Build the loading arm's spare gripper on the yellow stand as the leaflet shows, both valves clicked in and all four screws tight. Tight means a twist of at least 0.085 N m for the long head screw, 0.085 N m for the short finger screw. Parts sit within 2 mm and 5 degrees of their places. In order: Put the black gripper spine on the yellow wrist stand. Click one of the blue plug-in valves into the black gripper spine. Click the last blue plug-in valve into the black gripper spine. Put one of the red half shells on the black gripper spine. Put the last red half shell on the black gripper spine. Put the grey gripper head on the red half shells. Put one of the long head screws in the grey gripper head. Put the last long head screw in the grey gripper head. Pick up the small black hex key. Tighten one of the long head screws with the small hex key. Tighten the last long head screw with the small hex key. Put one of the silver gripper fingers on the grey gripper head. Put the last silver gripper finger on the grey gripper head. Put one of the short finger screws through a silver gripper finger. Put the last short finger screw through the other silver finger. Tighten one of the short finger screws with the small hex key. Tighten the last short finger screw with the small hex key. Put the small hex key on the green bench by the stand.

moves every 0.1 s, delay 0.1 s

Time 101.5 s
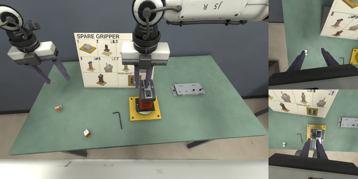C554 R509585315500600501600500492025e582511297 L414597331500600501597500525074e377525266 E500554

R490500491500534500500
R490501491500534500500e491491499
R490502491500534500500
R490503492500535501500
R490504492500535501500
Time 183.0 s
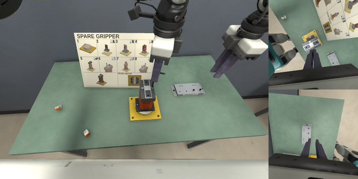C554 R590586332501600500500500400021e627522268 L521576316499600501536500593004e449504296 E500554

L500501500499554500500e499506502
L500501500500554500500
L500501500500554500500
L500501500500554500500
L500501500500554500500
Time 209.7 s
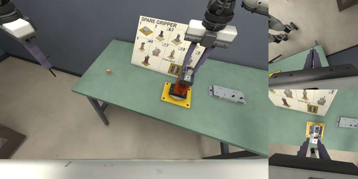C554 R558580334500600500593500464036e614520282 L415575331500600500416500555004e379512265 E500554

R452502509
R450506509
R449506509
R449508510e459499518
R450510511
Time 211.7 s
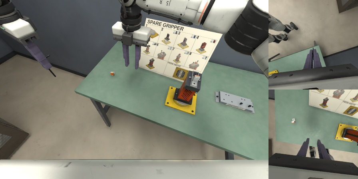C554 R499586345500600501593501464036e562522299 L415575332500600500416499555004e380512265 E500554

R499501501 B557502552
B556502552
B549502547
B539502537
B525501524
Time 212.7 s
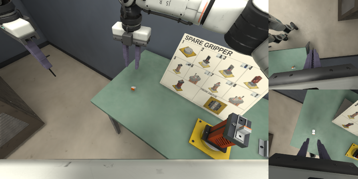C554 R499587345500600500593500464036e561522302 L415575332500600500416500555004e379512266 E500554

hold
L500500499
hold
hold
R500510501500499500504
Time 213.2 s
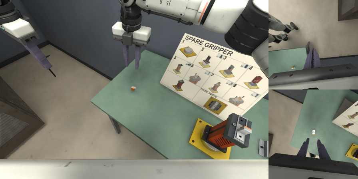C554 R500587345500600500593500464036e561521302 L415575331500600500416500555004e379512265 E500554

R501523501
R502537501500498500500
R502546500500497500506
R502551500500496500500
R502550500500496500500
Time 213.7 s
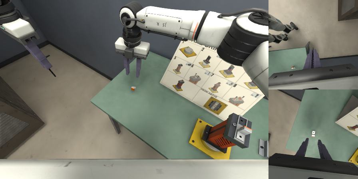C554 R500604345500600500595500468042e561529302 L415575331500600500416500555004e379512265 E500554

R501543500
R500534501500498501500
R500524502
R500517501501500500505
R500509501
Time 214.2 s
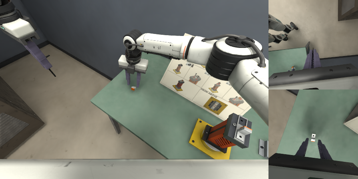C554 R501623346500600500596500471042e559540301 L415575331500600500416500555004e379512265 E500554

R499503500500500500500
hold
R500499500500500500505
R501499500500500500497
hold
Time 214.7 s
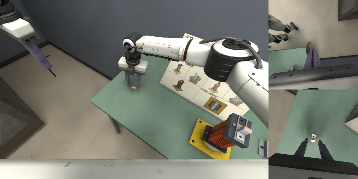C554 R501625346500600500596500471047e559542301 L415575331500600500416500555004e379512265 E500554

R500500500
hold
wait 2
R500510500
R500518501500501500500
R499519501
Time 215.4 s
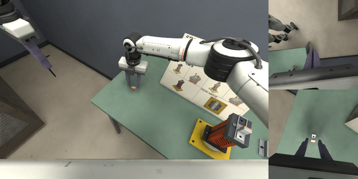C554 R501626346500600500596500471044e558542301 L415575331500600500416500555004e379512265 E500554

R498515500501501500500
R499509500
hold
hold
R500500500500500500460
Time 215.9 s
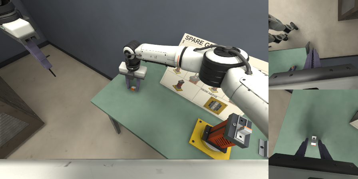C554 R500633346500600501595500470044e557546300 L415575331500600500416500555004e379512265 E500554

R500500500500500500460
R500500500500500500460
R500500500500500500460
R500500500500500500479
hold
R500498500
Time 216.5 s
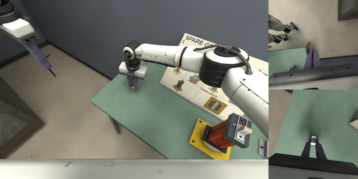C554 R500633346500600501595500470019e557546300 L415575331500600500416500555004e379512265 E500554

R500491500
R500484500
R501483500
R500486500
R500493500
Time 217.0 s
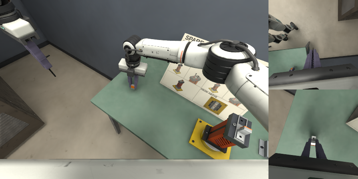C554 R500627346500600501595500470019e558543301 L415575331500600500416500555004e379512265 E500554

hold
hold
R500488500
R501476500
R501468501
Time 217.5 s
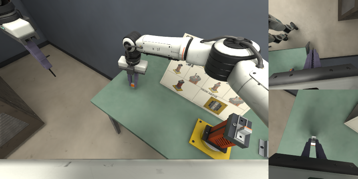C554 R500622346500600501595500470019e559541301 L415575331500600500416500555004e379512265 E500554

R501466500499500500500
R500471500
R500481500
R500491500
R500497500
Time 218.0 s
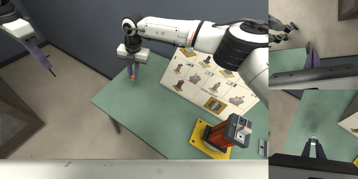C554 R501608346500600500595500470019e561533302 L415575331500600500416500555004e379512265 E500554

hold
hold
B500500497
B500500489
B500500478
B500500466
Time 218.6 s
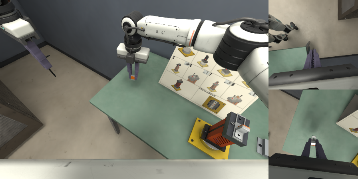C554 R501608346500600500595500470019e560533303 L415576331500600500416500555004e379512264 E500554

L501500501 B500500456
R501500500 L502500501 B500500447
R501500500 B500500438
B500500431
R501500500 B500500427
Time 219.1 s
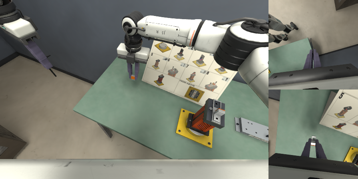C554 R501608346500600500595500470019e559533304 L415576332500600500416500555004e378512262 E500554

B500500424
B500500423
B500500423
B500500426
B500500430
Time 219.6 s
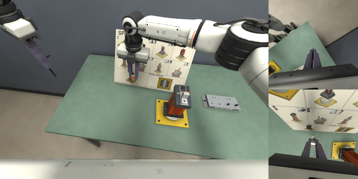C554 R501608346500600500595500470019e559533304 L415576332500600499416500555004e378512262 E500554

B500500436
B500500443
B500500452
B500500462
R499500500 B500500473
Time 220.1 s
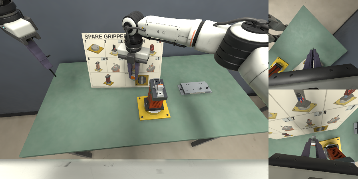C554 R501608346500600500595500470019e560533303 L415576332500600500416500555004e379512264 E500554

L499500499 B500500484
R498500500 L498500499
hold
hold
hold
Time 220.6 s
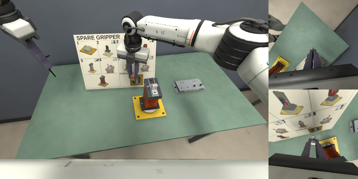C554 R501608346500600500595500470019e561533302 L415576331500600500416500555004e379512265 E500554

hold
R503491496500498500500
R507480491500495500500
R513468487500493500500
R516461484499491500500
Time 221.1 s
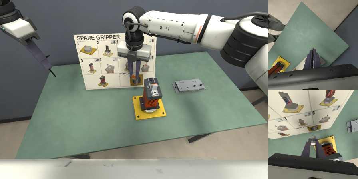C554 R503602344500600501597500475019e564530302 L415576331500600500416500555004e379512265 E500554

R516457482499489500500
R517459479499488499500
R523469473499486499500
R529481469499483499500
R528493471498484500500
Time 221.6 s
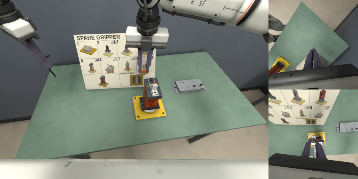C554 R514583332500600501600500497019e579520300 L415576331500600500416500555004e379512265 E500554

R522502477498488500500
R513508487499493499500
R505510495499496499500
R501508499
R500503500500500500500
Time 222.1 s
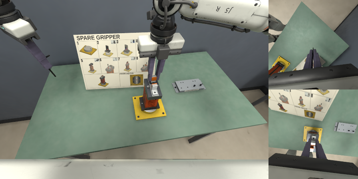C554 R522585324501600499599499514019e591521296 L415576331500600500416500555004e379512265 E500554

hold
hold
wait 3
R499500499
R497500499500501501500
R497500498
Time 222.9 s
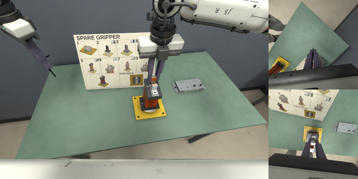C554 R522585324500600500599500513019e591521296 L415576331500600500416500555004e379512265 E500554

R498500499
R499501500
R499503500
R499504499
R500504500
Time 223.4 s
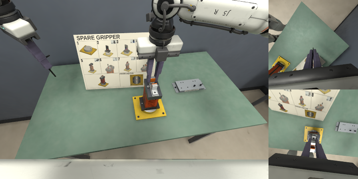C554 R521586323500600500599500513019e591522297 L415576331500600500416500555004e379512265 E500554

R500504500
R500505500
R500500500
hold
hold
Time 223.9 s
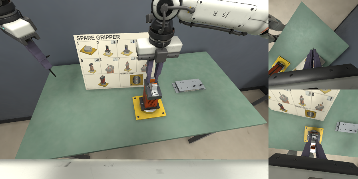C554 R520586323500600500599500513019e591522297 L415576331500600500416500555004e379512265 E500554

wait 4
R501500501
R501499501
R501500501
R501501500501499500500
hold
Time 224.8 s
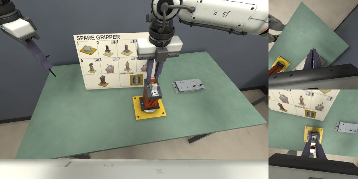C554 R521586323500600500599500513019e591522297 L415576331500600500416500555004e379512265 E500554

R500502499
R500503500
R499503500
R499505500
R499505500
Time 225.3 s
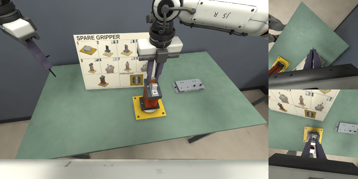C554 R521587324500600501599500513019e591522297 L415575331500600500416500555004e379512265 E500554

R500500500500500500500
hold
hold
hold
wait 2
R499500500500500500517
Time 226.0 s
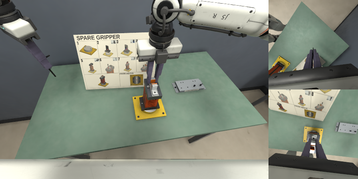C554 R521588323500600500599500513019e591522297 L415575331500600500416500555004e379512265 E500554

hold
hold
hold
hold
hold
R501488499
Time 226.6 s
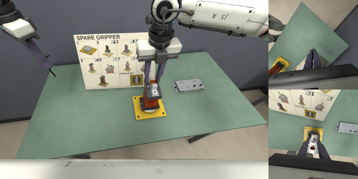C554 R521588323500600501599500513036e591522297 L415576331500600500416500555004e379512265 E500554

R504477500500502500500
R517477506500508500503
R530485512499514500497
R539500517499517500500
R543515518500518500496
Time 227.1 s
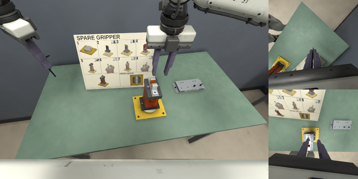C554 R530579327500600500600500499036e595519294 L415576331500600500416500555004e379512265 E500554

R545525517500519500506
R544529517501518500500
R544532516500518499500
R544532516500518499500
R542531516501518500500
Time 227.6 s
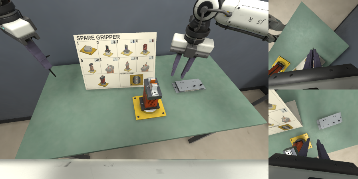C554 R554594336500600500594500465032e608526287 L415575331500600500416500555004e379512265 E500554

R540530515501517500497e513509489
R540530514500517500507
R541530514501518500500
R542532514501518499500
R542532514500517499500
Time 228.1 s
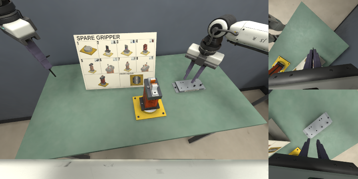C554 R576611344500600500577500436029e615533282 L415576331500600500416500555004e379512265 E500554

R535529512500514500500
R527525510501511500503
R515521507501507499500
R505516503501503499496
R501508501
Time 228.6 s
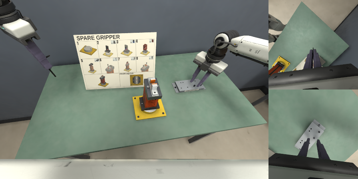C554 R590625350500600500561500421032e615539281 L415576331500600500416500555004e379512265 E500554

hold
R500500500500500500506
hold
hold
hold
hold
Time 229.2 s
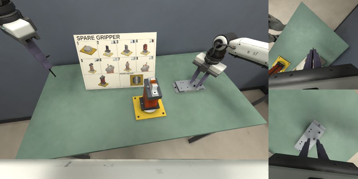C554 R591626350500600500561500421028e615540281 L415576331500600500416500555004e379512265 E500554

R500506500
R501511501
R501512500500500501500
R501509500
R500505500
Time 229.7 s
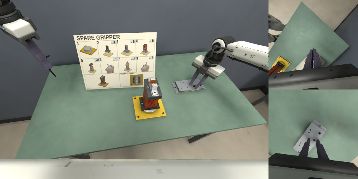C554 R591630350500600500561500421028e614542282 L415576331500600500416500555004e379512265 E500554

hold
hold
R500500500500500500472
hold
hold
hold
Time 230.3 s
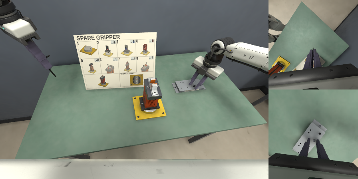C554 R591631350499600500561501421023e614542282 L415576331500600500416500555004e379512265 E500554

hold
hold
R500498500
R500491501
R500483501
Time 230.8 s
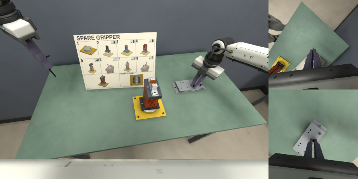C554 R591630350499600500561500421008e614542282 L415576331500600500416500555004e379512265 E500554

R500482500
R500485499
R500492499
hold
R500500500
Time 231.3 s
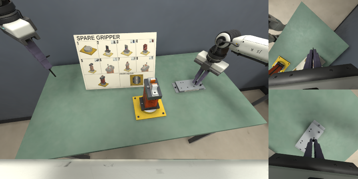C554 R591623350499600500561501421008e616539281 L415576331500600500416500555004e379512265 E500554

hold
R498499499
R492493495501497500500
R484486490501493500500
R475478484500488500500
R469472480499485500500
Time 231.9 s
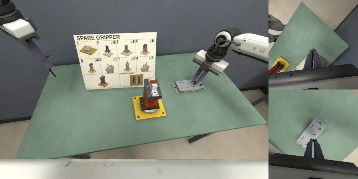C554 R586619347500600502567501426008e617538280 L415576331500600500416500555004e379512265 E500554

R466470477499484501500
R465471476499484501500e502486499
R462472477500484501500e498487503
R461472478500484501500e495489505
R461470479499484501500e493488507
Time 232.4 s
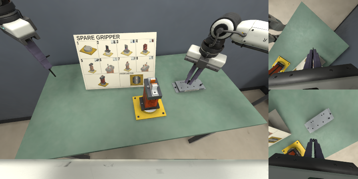C554 R567603334499600502586502449008e619531278 L415575331500600500416500555004e379512265 E500554

R463469479499484501500e489486510
R463470479499483500500
R462471478500483500500
R462471478500484501500
R462472478499484501500
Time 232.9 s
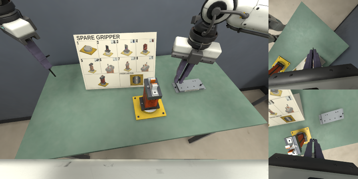C554 R546587322498600501598502478008e613524283 L415575331500600500416500555004e379512265 E500554

R462473478499484501500
R461475479500484501500
R465484479500485501500
R471495481500487500500
R481508488500491500500
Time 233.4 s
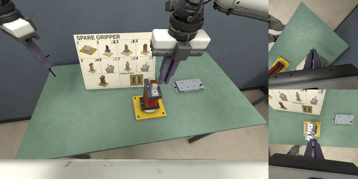C554 R527575311497600500600503507008e602517291 L415575331500600500416500555004e379512265 E500554

R490516494500496501500e496504503
R497518498
R500516500
R500510500
hold
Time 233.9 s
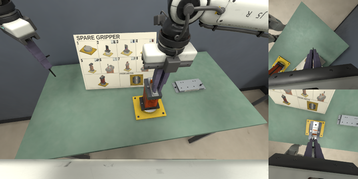C554 R523582308496600500599504513008e598520293 L415575331500600500416500555004e379512265 E500554

hold
R500500500500499500500
hold
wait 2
R501501500
R501502501
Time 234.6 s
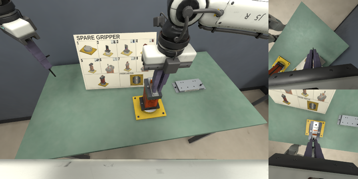C554 R523583308496600500599504514008e599520293 L415575331500600500416500555004e379512265 E500554

R501503501500500499500
R500503501
R499503500
R500503500
R500503499
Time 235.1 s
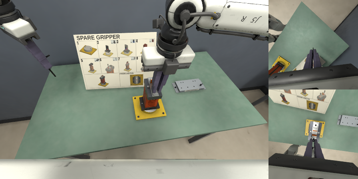C554 R523584309497600500599503514008e598521293 L415575331500600500416500555004e379512265 E500554

R500503499
R500503500
R500504500
R500504500
R500504500
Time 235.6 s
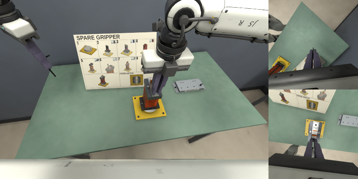C554 R523586308497600500599503514008e598521293 L415575331500600500416500555004e379512265 E500554

R500504500
R500504500
R500504500
R500504500
hold
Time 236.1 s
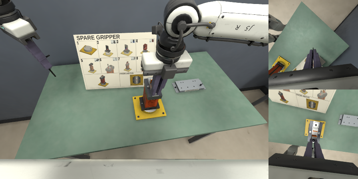C554 R523588308497600500599503514009e598523293 L415575331500600500416500555004e379512265 E500554

R500501499
hold
hold
R500500499500500500516
hold
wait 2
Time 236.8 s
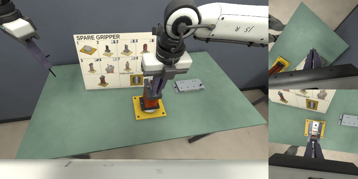C554 R523589308497600501599503514008e598523293 L415575331500600500416500555004e379512265 E500554

hold
hold
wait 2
R500489501
R502478502500501500500
R511474507500504500500
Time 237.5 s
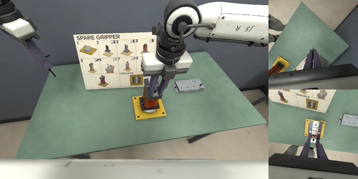C554 R523587308497600501599503514024e598522293 L415575331500600500416500555004e379512265 E500554

R522479513499508500504
R533492519499512500500
R539507522500515499500
R541519521500515499500
R541525521500515499497e523511484
